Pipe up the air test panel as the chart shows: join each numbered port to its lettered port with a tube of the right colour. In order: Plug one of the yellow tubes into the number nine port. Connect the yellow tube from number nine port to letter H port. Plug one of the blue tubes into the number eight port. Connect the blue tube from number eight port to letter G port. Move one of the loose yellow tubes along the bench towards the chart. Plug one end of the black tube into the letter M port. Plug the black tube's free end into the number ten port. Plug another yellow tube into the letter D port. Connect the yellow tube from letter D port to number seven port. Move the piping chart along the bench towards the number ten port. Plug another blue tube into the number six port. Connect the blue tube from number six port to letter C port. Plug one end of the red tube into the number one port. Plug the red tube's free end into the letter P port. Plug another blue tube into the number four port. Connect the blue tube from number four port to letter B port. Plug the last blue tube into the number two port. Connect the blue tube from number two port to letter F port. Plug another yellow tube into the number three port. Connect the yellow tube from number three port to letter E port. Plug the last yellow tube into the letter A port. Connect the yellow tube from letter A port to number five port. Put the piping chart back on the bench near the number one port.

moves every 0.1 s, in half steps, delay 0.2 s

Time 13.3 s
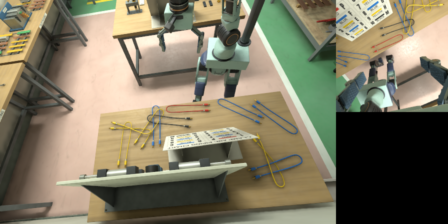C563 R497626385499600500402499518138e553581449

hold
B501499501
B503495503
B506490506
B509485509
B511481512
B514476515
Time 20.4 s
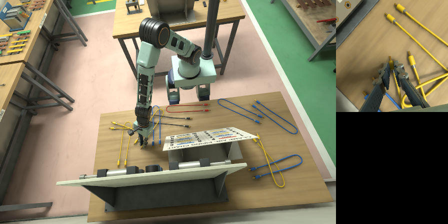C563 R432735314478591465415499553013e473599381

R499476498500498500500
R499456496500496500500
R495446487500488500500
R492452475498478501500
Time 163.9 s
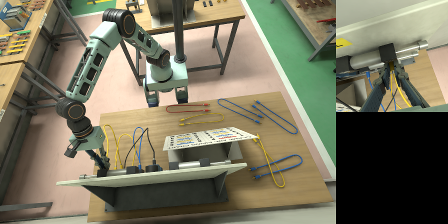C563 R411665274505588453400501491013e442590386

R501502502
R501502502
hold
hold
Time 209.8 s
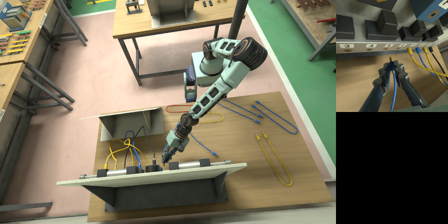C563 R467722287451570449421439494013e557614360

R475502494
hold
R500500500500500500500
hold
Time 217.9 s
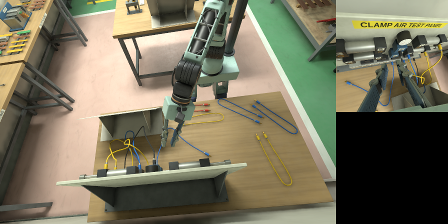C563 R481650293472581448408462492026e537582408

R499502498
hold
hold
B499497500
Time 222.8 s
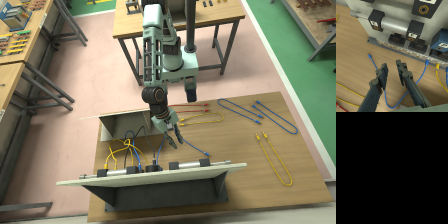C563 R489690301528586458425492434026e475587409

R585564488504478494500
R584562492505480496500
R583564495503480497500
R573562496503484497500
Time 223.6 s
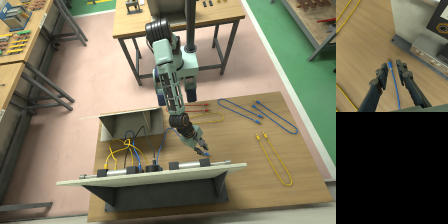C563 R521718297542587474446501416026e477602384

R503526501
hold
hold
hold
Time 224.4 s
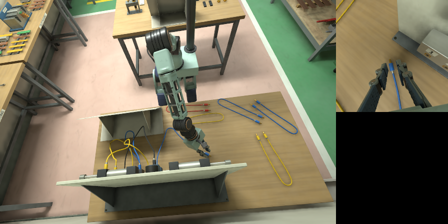C563 R525728298543586473447500415026e476608379

R503528501
R501520502
R500510500
R498504501
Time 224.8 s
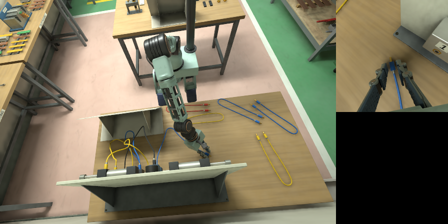C563 R526735298543586474448500415026e474612375

hold
hold
R500500500500500500474
hold
hold
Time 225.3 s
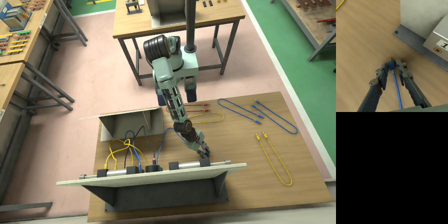C563 R525736298543586473448500415026e474613375

hold
hold
hold
R500496500
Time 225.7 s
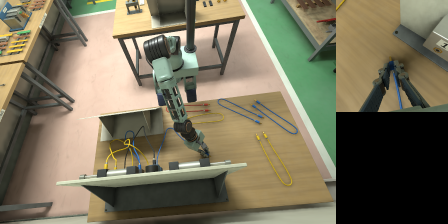C563 R525736298543586473448500415013e474613375

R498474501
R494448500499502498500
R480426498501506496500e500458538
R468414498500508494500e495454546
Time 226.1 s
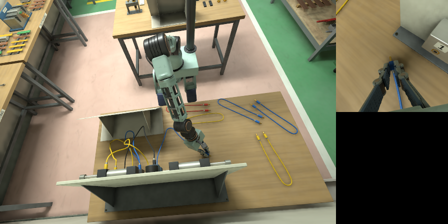C563 R525732298543586473448500415013e474611376

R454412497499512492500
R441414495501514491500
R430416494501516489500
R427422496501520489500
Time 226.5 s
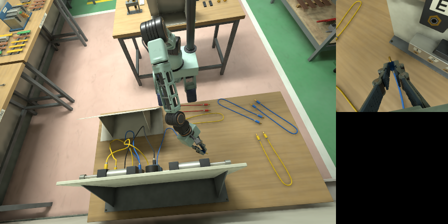C563 R517714298545584469441502419014e472602386

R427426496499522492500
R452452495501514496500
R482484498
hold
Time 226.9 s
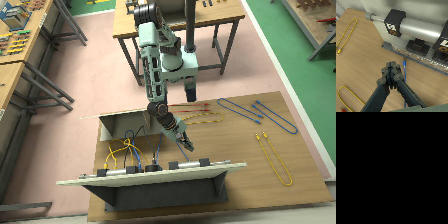C563 R501697297545581462430506429000e468594397

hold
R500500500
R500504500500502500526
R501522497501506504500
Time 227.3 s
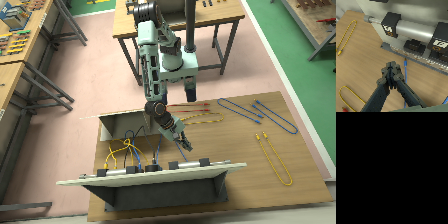C563 R500696297546581462430507429000e467594398

R502544493503512508500
R504562488503518509500
R504570488501522510500
R503574490501524510500
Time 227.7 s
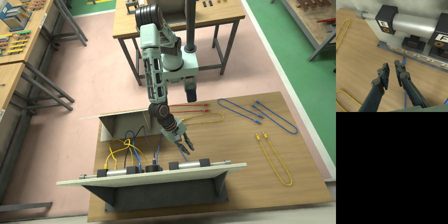C563 R501703296540583461425505434025e469595396

R503572490501522508500
R502566487502514506500
R500554481501508504500
R495544480
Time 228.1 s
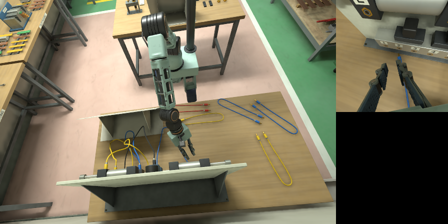C563 R502719293529585456416501446026e473599389

R499532484498502501500
R499516490498502501500
R499504496
hold
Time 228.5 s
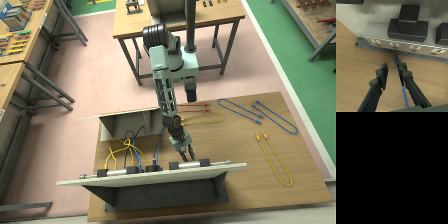C563 R501727289527586456414500449026e474605382

hold
hold
R500502500
R498512494503502501500
R495524487
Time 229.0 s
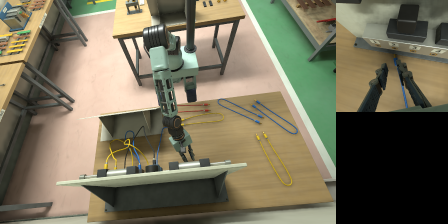C563 R501727289526586455414500449026e474605381

R499530484503500501500
R495528485
R497522486
R499516490500502500500
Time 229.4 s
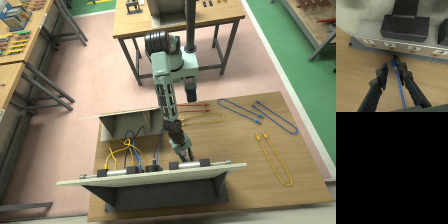C563 R501732286525587457414500450026e475609378

R500510494
hold
hold
hold
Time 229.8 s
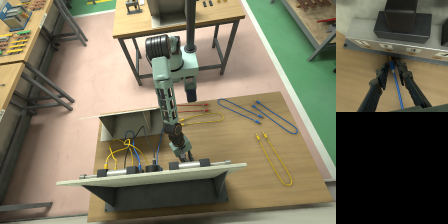C563 R500735284525587457413500450026e475612375

hold
R500500500500500500474
hold
hold
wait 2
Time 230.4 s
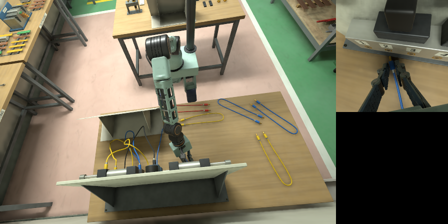C563 R500735284525587457413500450014e475612375

hold
R499496503
R500476513
R500454525499500498500
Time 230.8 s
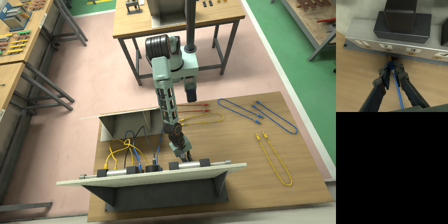C563 R500735284525587457413500450013e475612375

R492432532501502496500
R481420532504502492500
R467410528505504490500
R457410523504506488500
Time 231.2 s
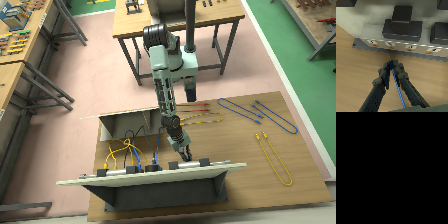C563 R499724290526586456413502451013e474605382

R448408514504508488500e490464552
R446410508502508489500e495470546
R446410504499506492500
R444408502498506494500
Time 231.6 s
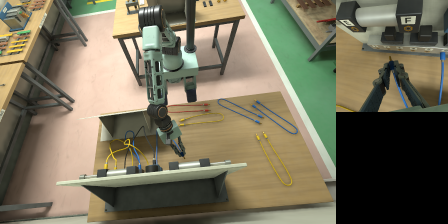C563 R489704294531585457411510456013e471595395

R445408500495506498500
R446408497492508501500
R446408495489512504500
R443408494489518504500
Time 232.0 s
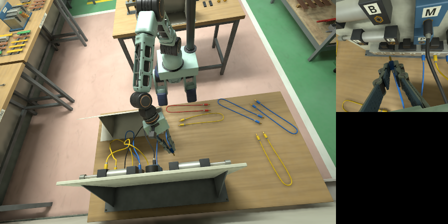C563 R477684295532582453409512460013e470590404

R434420491493524504500
R423440486498526505500
R413466479504526507500
R409490476509522508500
